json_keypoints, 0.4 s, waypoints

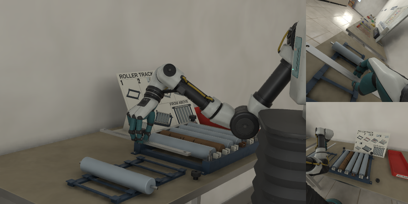R 509 -164 113, 0 3 -100, 57 82 3, 14, tips 14 33 124, 23 62 125, 5 62 125, -10 43 56, -22 42 51. Base. Camera 327 1306 532, 10 -98 -19, -99 -11 5
{"arm": {"points": [509.2, -168.0, 233.2, 499.2, -177.9, 112.9, 518.4, -150.0, 113.8], "thumb": [14.2, 32.7, 123.6], "index": [23.3, 61.6, 124.5], "middle": [5.1, 61.6, 124.8], "ring": [-10.0, 43.1, 55.7], "little": [-21.9, 42.2, 50.7]}, "base": [0.0, 0.0, 0.000]}

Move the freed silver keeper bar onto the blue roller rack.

{"arm": {"points": [525.9, -136.0, 213.2, 519.7, -140.2, 93.1, 530.8, -123.5, 93.6], "thumb": [17.2, 63.8, 109.6], "index": [21.1, 46.1, 118.6], "middle": [5.3, 46.1, 117.5], "ring": [-10.2, 43.4, 55.6], "little": [-21.1, 41.2, 51.6]}, "base": [-0.1, 0.2, 0.000]}
